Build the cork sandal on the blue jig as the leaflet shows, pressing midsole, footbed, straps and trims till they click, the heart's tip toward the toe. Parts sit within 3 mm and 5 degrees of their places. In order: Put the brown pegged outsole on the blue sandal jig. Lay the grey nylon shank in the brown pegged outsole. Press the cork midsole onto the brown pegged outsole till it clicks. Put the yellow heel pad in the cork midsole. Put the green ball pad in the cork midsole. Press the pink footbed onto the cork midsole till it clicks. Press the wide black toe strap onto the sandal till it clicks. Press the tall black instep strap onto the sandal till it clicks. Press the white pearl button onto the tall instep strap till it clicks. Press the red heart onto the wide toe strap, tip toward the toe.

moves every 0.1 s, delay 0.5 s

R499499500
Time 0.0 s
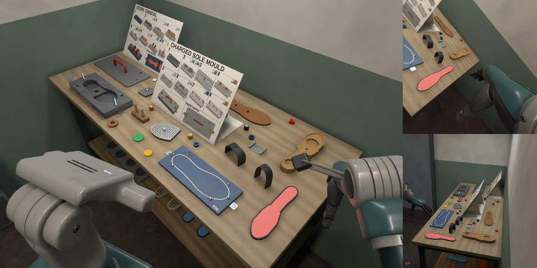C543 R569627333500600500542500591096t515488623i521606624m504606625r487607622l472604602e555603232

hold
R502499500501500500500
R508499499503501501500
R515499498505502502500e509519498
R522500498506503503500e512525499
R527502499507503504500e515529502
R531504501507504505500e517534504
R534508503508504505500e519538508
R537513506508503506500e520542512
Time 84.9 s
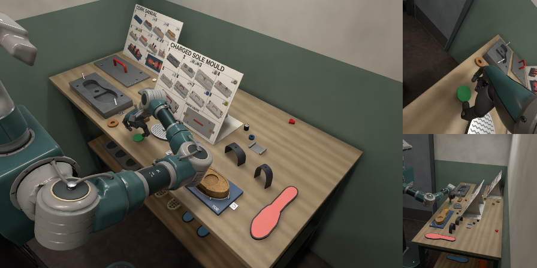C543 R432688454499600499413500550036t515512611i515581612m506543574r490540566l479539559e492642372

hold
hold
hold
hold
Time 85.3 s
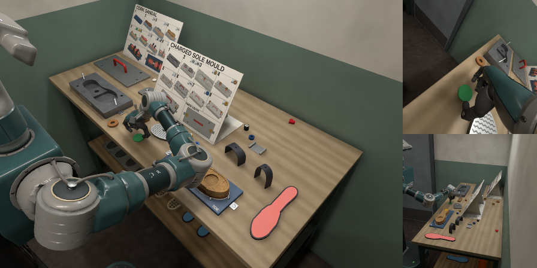C543 R432689454499600500413500550036t515512611i515581612m506543574r490540566l479539559e492643372

hold
R499501499
R500503499501501499500
R500505499
R499505499
R498506499
R499506500
R499506500
R499505500
R499506499
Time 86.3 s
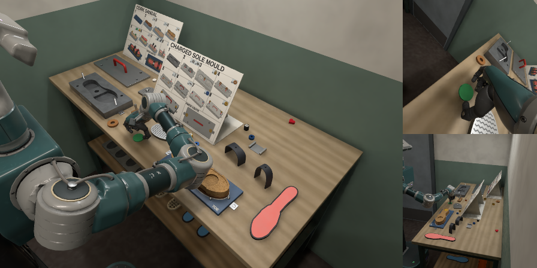C543 R433691454500600500414500550036t515512611i515581612m506543574r490540566l479539559e492644371

R500506499
R500499499i500501501
Rt500500501
hold
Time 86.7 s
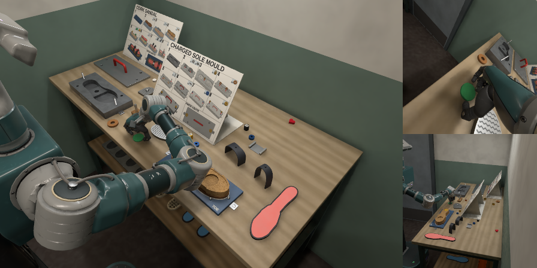C543 R432693454500600500414500550036t515512611i515581612m506543574r490540566l479539559e492645371

hold
hold
hold
R499503499t500503497i500498498
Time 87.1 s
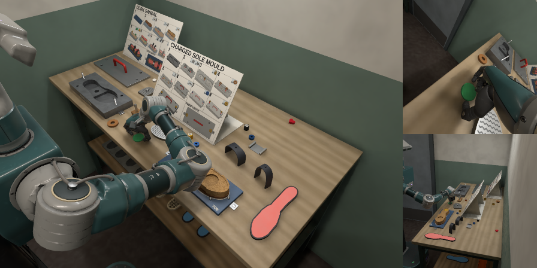C543 R432693454500600501414500550036t515512611i515582612m506543574r490540566l479539559e491646371

R499506499t500504499i500496499m500500499r500500499
Rt501507499i501493499m500500497r500500497l501501498
Rt501507499i501492499
Rm500500497r500500497l501501497
R500503500m500500497r500500497
Rt500503499m500500497r500500497l500500498
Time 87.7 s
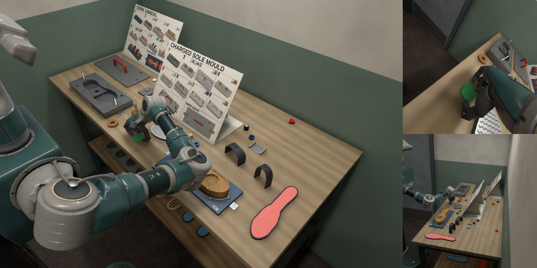C543 R432693454500600501414500550034t515513610i515581611m506543574r490540566l479539559e491646371

Ri500497499m500500497r500500497l500500498
Rm500500497r500500497l500500498
Rm500500497l500501498
Rt501505498i501495498m500500497r500501498l500501498
Rt501506497i501494497m500501498l500501498
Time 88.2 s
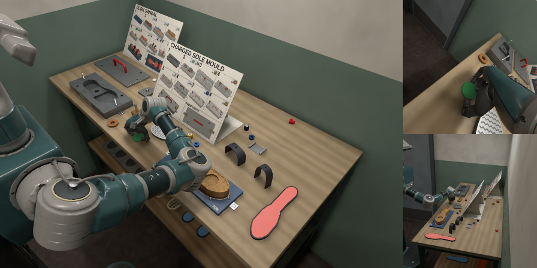C543 R432694454500600501414500550026t516518609i516575610m506543569r490540562l479540556e491646371

Rm500501498
R499500499t500507497i501493497r500501499l500501499
R499498499
R499487499
R499474499i501494499m500501500r499501499
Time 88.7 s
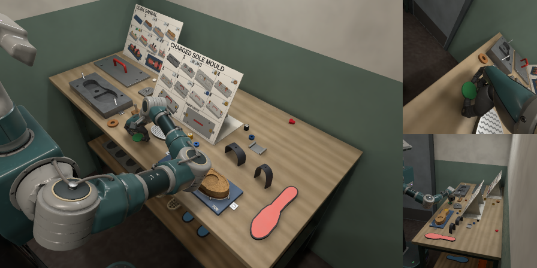C543 R432694454500600501414500550026t516519609i516575609m506543565r490540558l479541553e491646371

R501459499
R504450496
R515451487500502500500
R526461476500503500500e528482480
